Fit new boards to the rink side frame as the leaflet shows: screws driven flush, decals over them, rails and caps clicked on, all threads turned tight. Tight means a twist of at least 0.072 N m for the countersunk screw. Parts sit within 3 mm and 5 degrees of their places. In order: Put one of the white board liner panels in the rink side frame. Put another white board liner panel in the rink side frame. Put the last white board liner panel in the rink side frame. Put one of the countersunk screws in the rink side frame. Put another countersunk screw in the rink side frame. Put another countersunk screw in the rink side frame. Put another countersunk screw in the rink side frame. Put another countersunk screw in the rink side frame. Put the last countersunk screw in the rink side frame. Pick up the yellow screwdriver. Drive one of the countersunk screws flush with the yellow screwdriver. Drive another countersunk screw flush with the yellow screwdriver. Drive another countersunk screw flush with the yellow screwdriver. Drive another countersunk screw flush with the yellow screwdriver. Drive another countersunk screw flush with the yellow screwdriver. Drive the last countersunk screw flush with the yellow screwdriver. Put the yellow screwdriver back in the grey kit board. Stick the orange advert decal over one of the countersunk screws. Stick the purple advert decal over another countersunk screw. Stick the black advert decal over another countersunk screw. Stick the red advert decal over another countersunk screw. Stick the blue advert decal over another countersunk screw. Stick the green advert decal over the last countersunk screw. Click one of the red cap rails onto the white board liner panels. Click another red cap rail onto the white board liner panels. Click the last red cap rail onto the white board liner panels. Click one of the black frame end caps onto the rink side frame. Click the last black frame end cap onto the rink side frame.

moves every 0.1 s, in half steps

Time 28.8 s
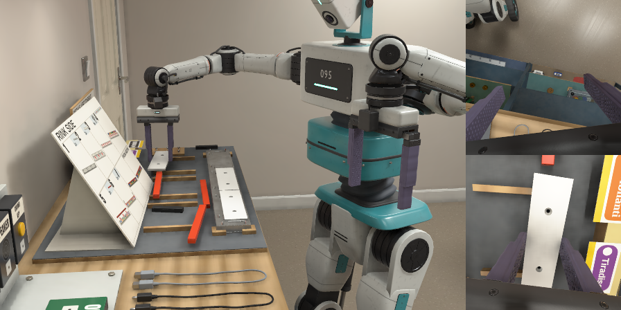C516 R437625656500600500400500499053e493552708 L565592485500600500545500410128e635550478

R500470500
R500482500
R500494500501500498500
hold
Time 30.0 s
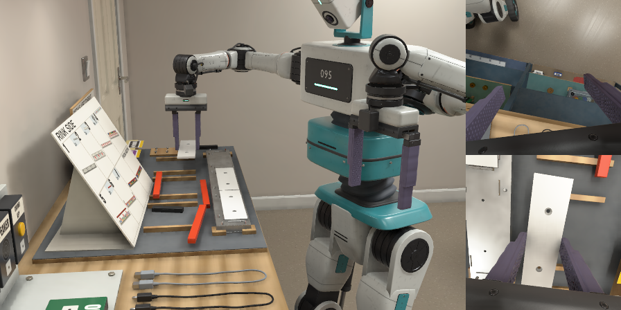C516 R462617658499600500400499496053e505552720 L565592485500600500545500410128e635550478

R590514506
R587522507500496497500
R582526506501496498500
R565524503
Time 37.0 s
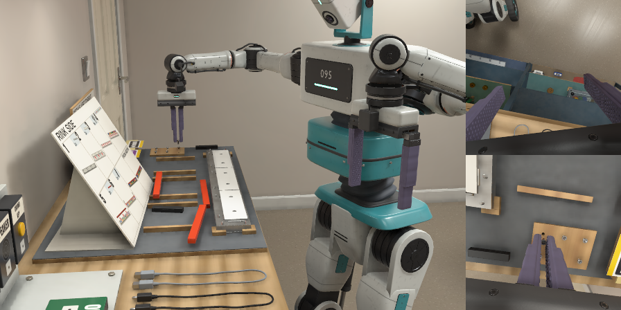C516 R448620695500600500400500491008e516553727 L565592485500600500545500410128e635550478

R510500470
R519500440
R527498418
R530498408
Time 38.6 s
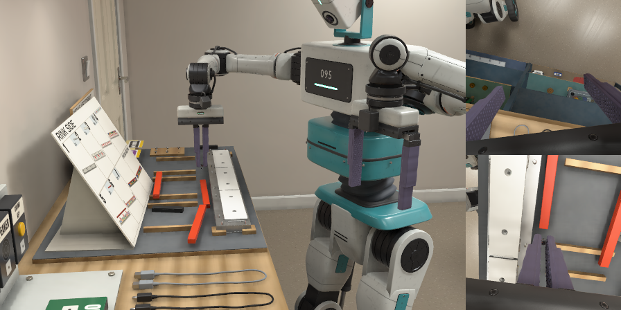C516 R473619620500600501400500491008e483552694 L565593485500600500544500410128e635551478

R532498402
R532496402
R532498402500498500500
R532498402
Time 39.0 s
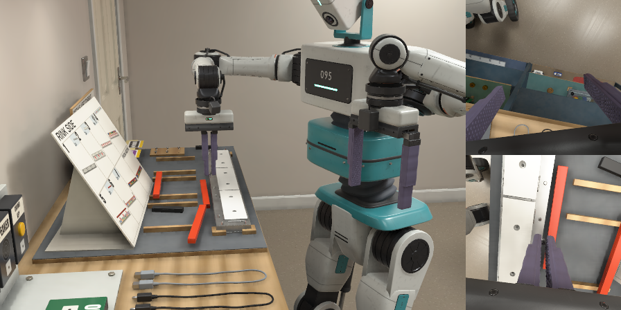C516 R480618598500600501400500491008e476551673 L565592485500600500545500410128e635551478

R532498402
R532498402
R532498402e502494405
R532498402e510490405
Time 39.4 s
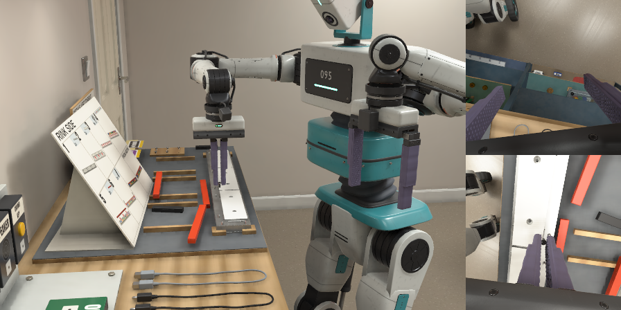C516 R487618577500600501400500491008e475551650 L565592485500600500545500410128e635551478

R532498402e518494401
R532500402
R531500406
R527504416
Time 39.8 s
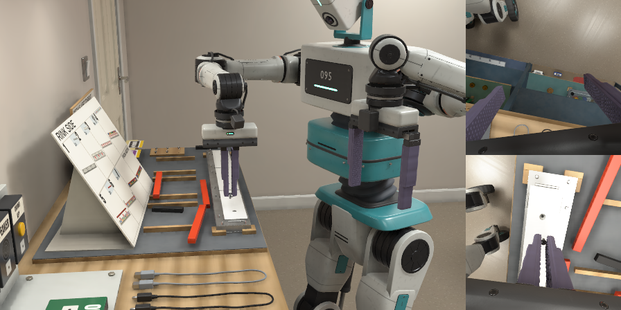C516 R494618556500600501400500491008e480550629 L565592485500600500545500410128e635551478

R518518441
R507530470
R501522491
hold
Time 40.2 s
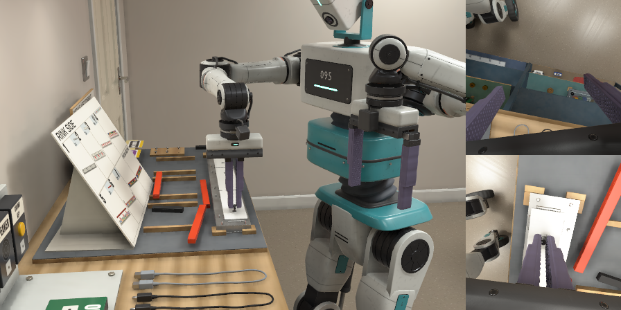C516 R497622548500600501400500491008e484553621 L565592485500600500544500410128e635551478

R500500500
hold
hold
R498506499
R498510499498502499500
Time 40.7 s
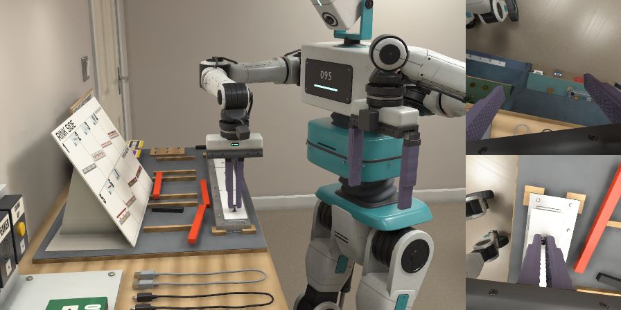C516 R497623547500600500400500491008e484553621 L565592485500600500545500410128e635551478

R500512500
R499512502500500500500
hold
hold
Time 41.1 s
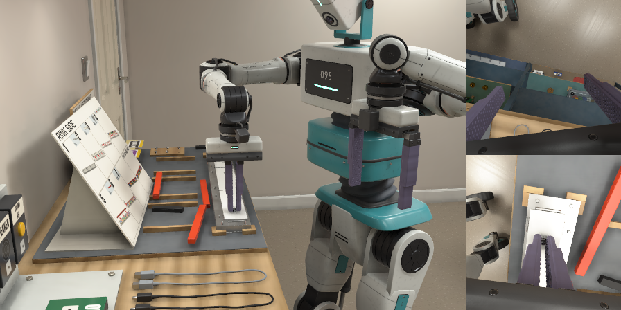C516 R497624547500600500400500491008e483554621 L565592485500600500545500410128e635551478

hold
R499502502
R499498502
R499500502
R500504500
R500504500
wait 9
R500504500
R500506500
hold
hold
R500502500
R500498500
R500500500
R501502498
R500504500
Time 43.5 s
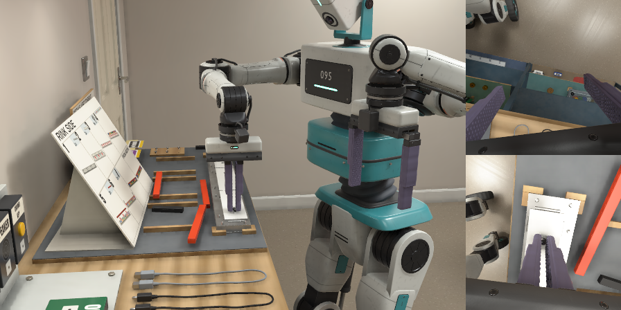C516 R497624547500600500400500491008e483554621 L565592485500600500545500410128e635551478

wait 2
R501502498
hold
R503502500
hold
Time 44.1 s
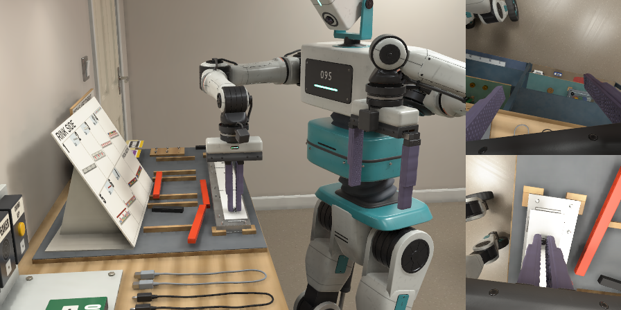C516 R497624547500600500400500491008e484554621 L565592485500600500545500410128e635551478

R500504503
hold
R498504503
hold
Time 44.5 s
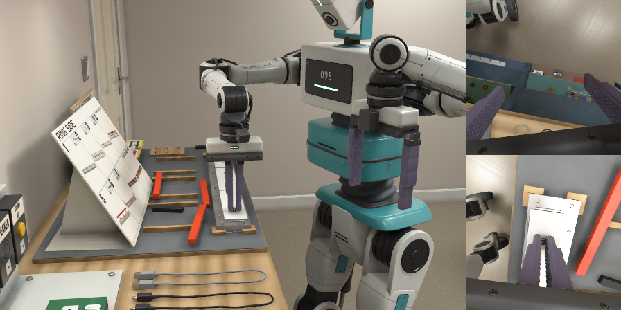C516 R497624547500600500400500491008e483554622 L565592485500600500545500410128e635551478

R497506500
R500502497
hold
hold
R500500500500500500508
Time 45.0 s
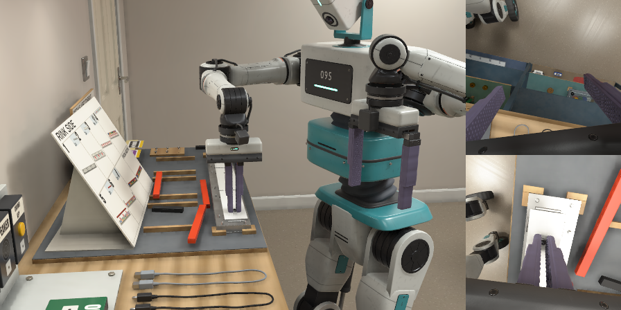C516 R497625548500600500400500491008e484554621 L565592485500600500545500410128e635551478

hold
hold
hold
hold
hold
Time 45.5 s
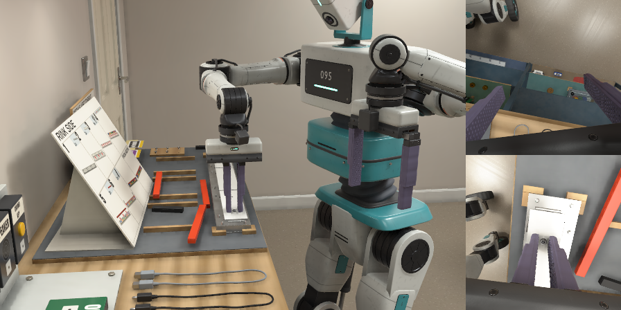C516 R497625547500600500400500491016e483554621 L565592485500600500545500410128e635551478

R497490510
R490476530
R480470557500500500503
R473478584
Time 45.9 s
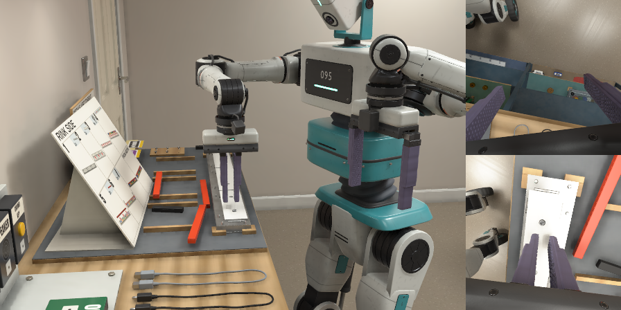C516 R494620556500600500400500491016e480552628 L565592485500600500545500410128e635551478

R470486599
R469490604
R468492605
R468494605
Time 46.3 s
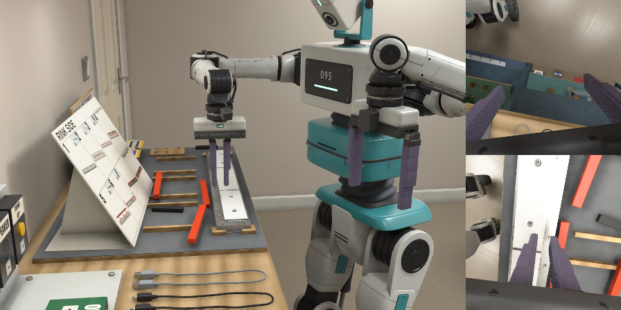C516 R487618579500600499400500491019e475551651 L565592485500600500545500410128e635551478

R468496605
R468498605
R468500605
R468500605
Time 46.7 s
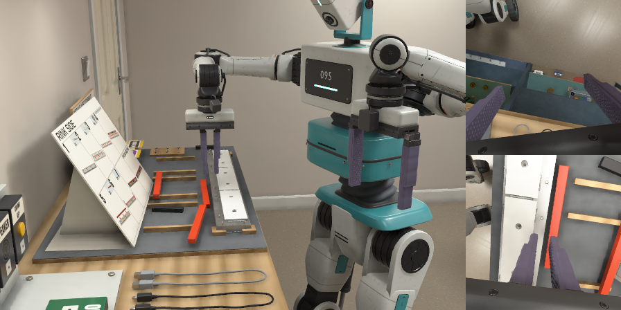C516 R480618599500600499400500491019e476551674 L565592485500600500545500410128e635551478

R468500605e532498602
R469500604e538498597
R467500602e544498589
R466502604
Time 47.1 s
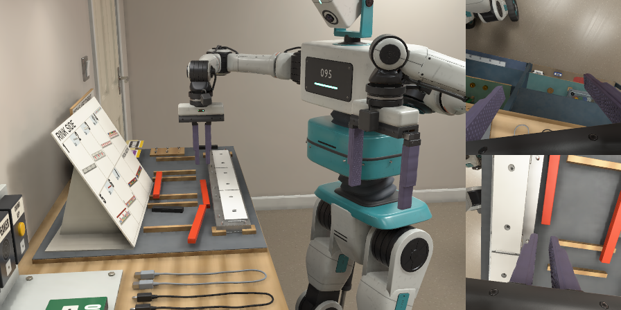C516 R472618624500600500400500491019e485551696 L565593485500600500544500410128e636550478

R466500604
R469500604
R469500604
R468500605
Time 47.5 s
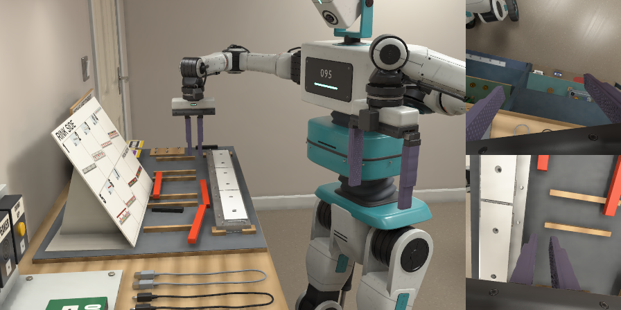C516 R465618647500600500400500491019e498552713 L565592485500600500545500410128e636550478

R468500605
R468500605
R466500604
R466502604
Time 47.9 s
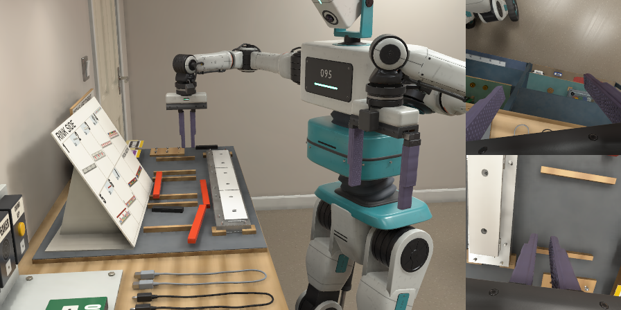C516 R458618670500600500400500491019e510552723 L565592485500600500545500410128e636550478

R469504604
R469506604
R467508602
R467508602
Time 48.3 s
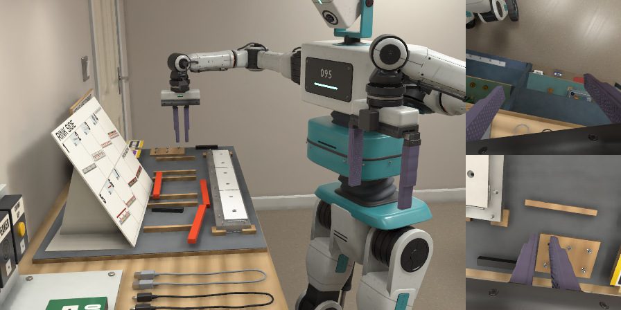C516 R451619693501600500400501491019e517552727 L565592485500600500545500410128e636550478

R470506592e512504507
R478506571e506506502
R488504543e503504502
R494500518
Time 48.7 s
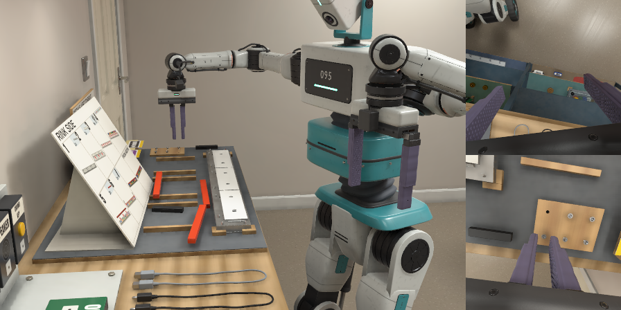C516 R447620706500600500400500491019e519553728 L565592485500600500545500410128e635551478

hold
hold
hold
R498524499
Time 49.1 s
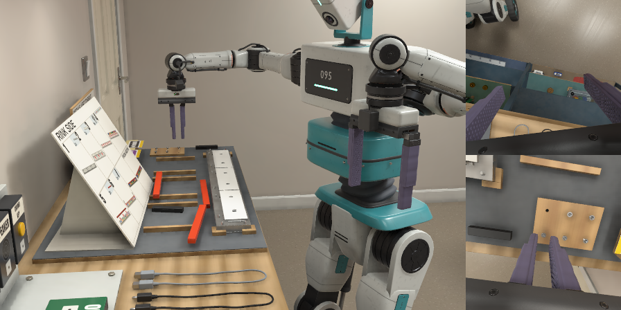C516 R447620706500600500400500491019e519553728 L565592485500600500545500410128e635551478

R500544500
R500544500
R500532500
R500516500
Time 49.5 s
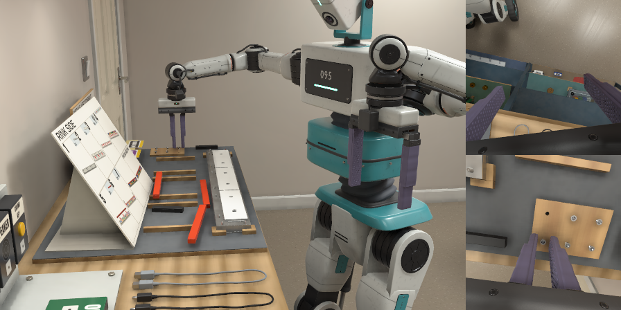C516 R447629706500600500400500491019e518553727 L565592485500600500545500410128e635551478

hold
R500500500
R500500500500500500495
hold
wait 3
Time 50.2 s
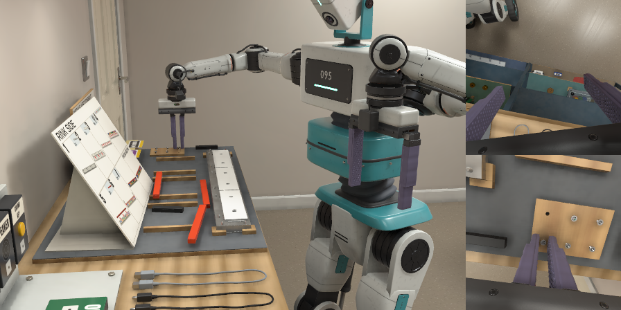C516 R447629706500600500400500491014e518553727 L565592485500600500545500410128e635551478

R500500500500500500495
hold
R500500500500500500497
hold
hold
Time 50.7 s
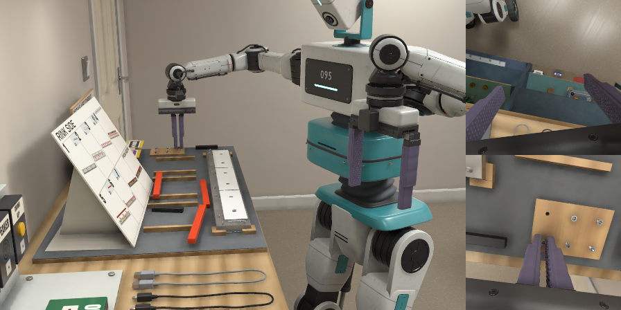C516 R447629706500600500400500491008e518553727 L565592485500600500545500410128e635551478

R500490500
R500470500
R500458500
R500460500
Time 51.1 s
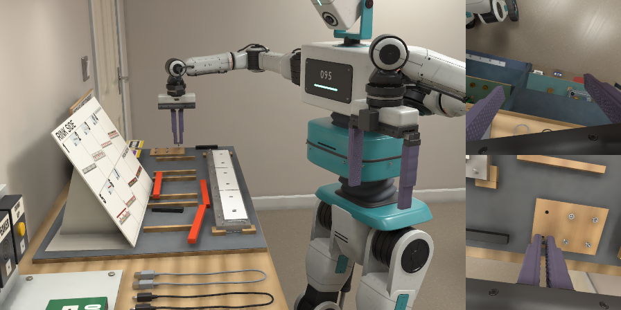C516 R447624706500600500400500491008e519553728 L565592485500600500545500410128e635551478

R500472500
hold
hold
hold
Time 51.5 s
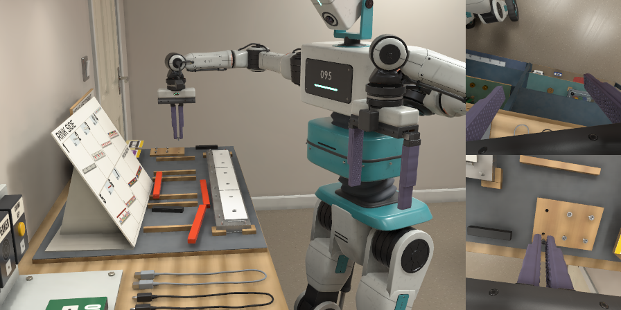C516 R447620706500600500400500491008e519553728 L565592485500600500545500410128e635551478

R511500471
R521498441
R526498420
R532498409
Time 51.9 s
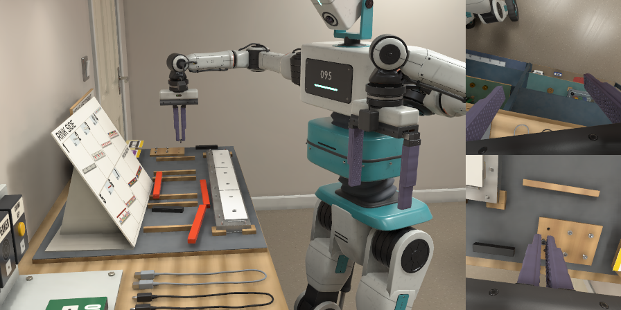C516 R451620695500600501400500491008e518553727 L565592485500600500545500410128e635551478

R535500404
R534498403
R534498403
R534498403
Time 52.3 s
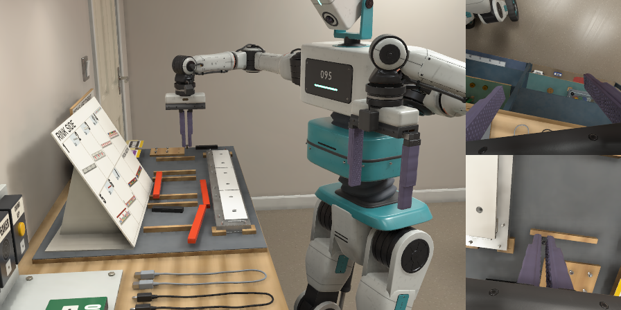C516 R458619674500600501400500491008e513553725 L565592485500600500545500410128e635551478

R534498403
R534498403
R534498403
R534498403e449502458
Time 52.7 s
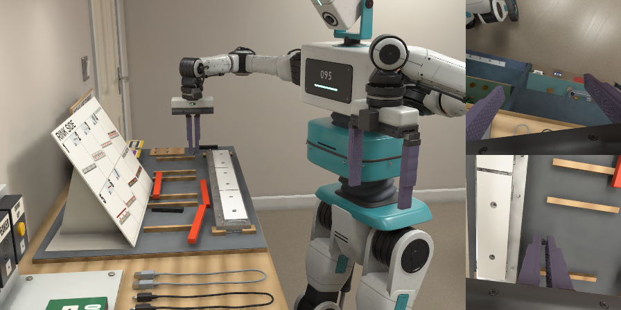C516 R465619656500600501400500491008e503555718 L565592485500600500545500410128e635551478

R534498403e443498449
R534498403
R535500404
R534498403497500500500
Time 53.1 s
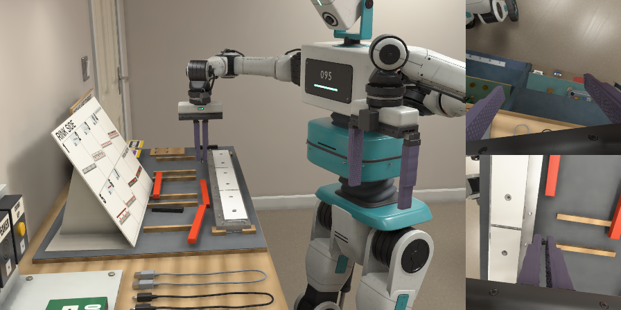C516 R473619632500600501400500491008e490555704 L565592485500600500545500410128e635551478

R534498403
R534498403
R534498403e458498412
R534498403
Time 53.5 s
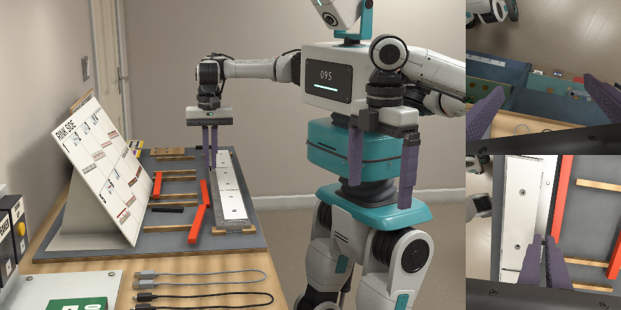C516 R481618611500600500400500491008e480556686 L565592485500600500545500410128e635551478

R534498403
R534498403
R534498403
R532498405
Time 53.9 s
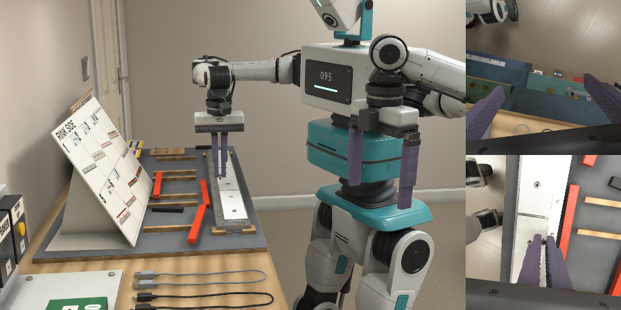C516 R488618590500600500400500491008e475556663 L565592485500600500545500410128e635551478

R532500409
R529504417
R520518443
R510528473
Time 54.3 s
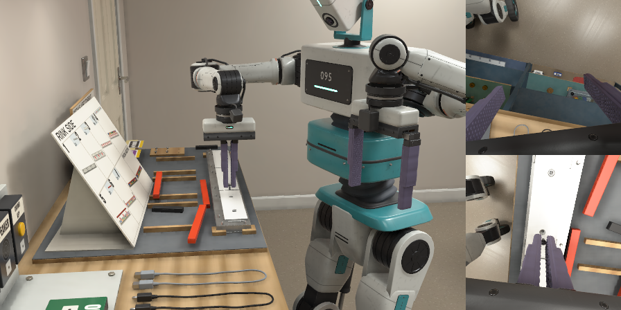C516 R494619574500600500400500491008e476557645 L565592485500600500545500410128e635551478

R504522491
hold
hold
hold
hold
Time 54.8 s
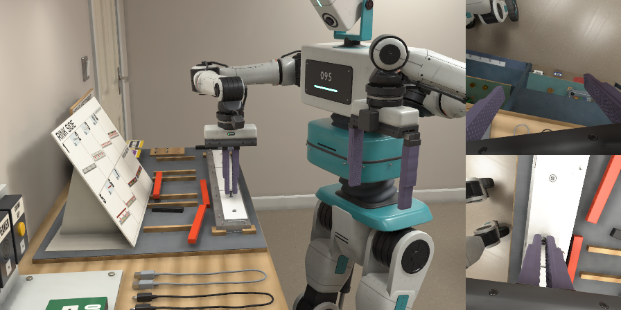C516 R495622572500600500400500491008e476559644 L565592485500600500545500410128e635551478

hold
R499500502
hold
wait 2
R500506500
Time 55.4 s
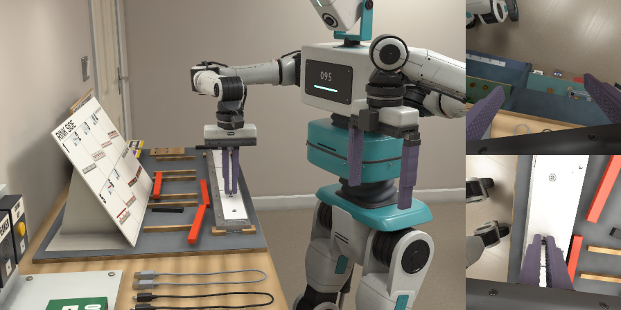C516 R494622572500600500400500491008e476559645 L565592485500600500545500410128e635551478

R502510501
R502512501
R500512500
hold
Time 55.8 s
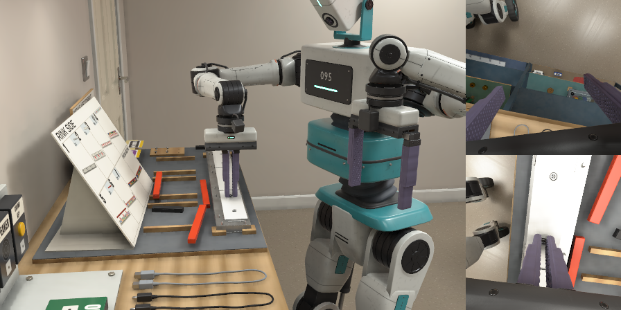C516 R495625572500600500400500491008e476560645 L565592485500600500545500410128e635551478

hold
R500500500
hold
R500500500500500500508
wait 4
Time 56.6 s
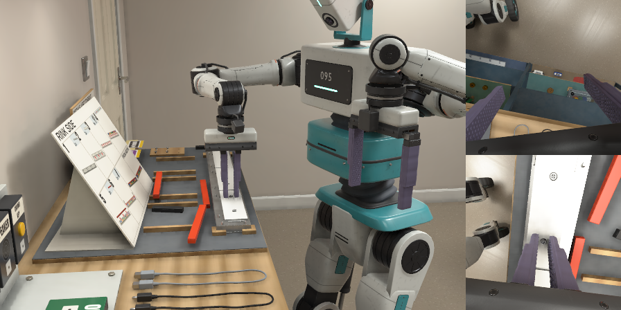C516 R495625572500600500400500491016e476560645 L565592485500600500545500410128e635551478

hold
R498498503
R491484519
R483472537500500500503
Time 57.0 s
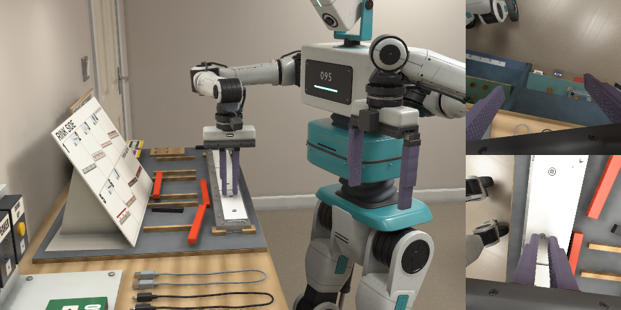C516 R494624573500600500400500491016e475559647 L565592485500600500545500410128e635551478

R471474563
R461482583
R459488594
R458490595
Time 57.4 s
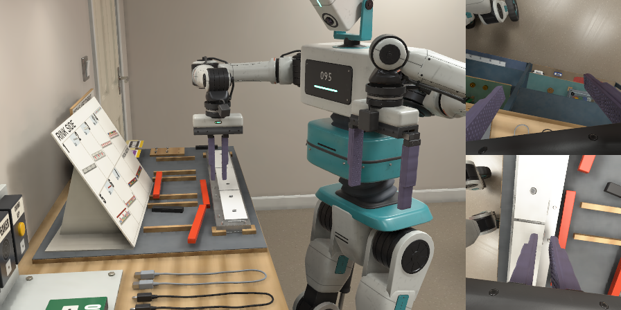C516 R485619593500600499400500491019e475557665 L565592485500600500545500410128e635551478

R458490595e517488599
R456488594
R456488594
R457488593
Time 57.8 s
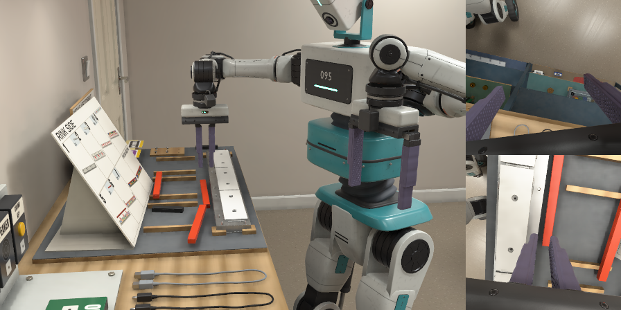C516 R475616613500600499400500491019e480555686 L565592485500600500544500410128e635551478

R457490593
R458492595
R458494595
R456498594
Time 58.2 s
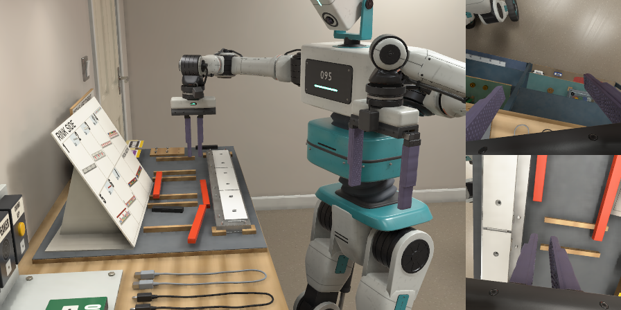C516 R466615634500600499400500491019e489555703 L565592485500600500545500410128e635551478

R456504594
R456506594
R456508594
R456508594
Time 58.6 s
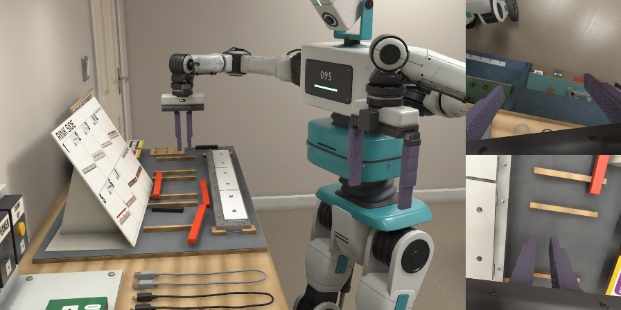C516 R458616652500600499400500491019e499555714 L565592485500600500545500410128e635551478

R458510595
R456510594
R456510594
R459510594
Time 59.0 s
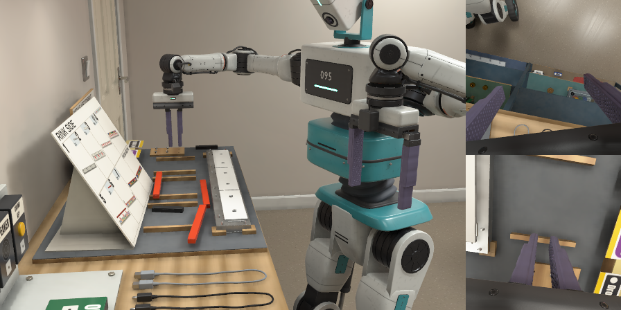C516 R447618675500600499400500491019e506555720 L565592485500600500545500410128e635551478

R457510593
R458508588
R468506571
R478504551
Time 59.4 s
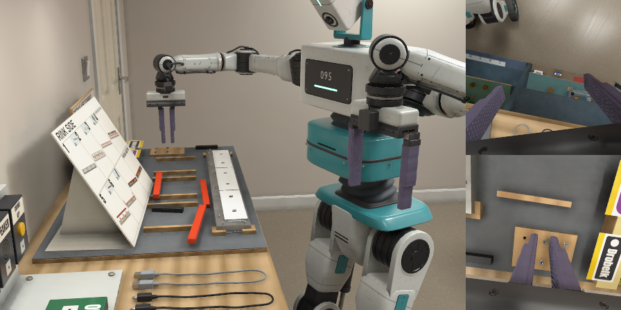C516 R439620692500600499400500491019e508555722 L565592485500600500545500410128e635551478

R488502526
hold
hold
hold
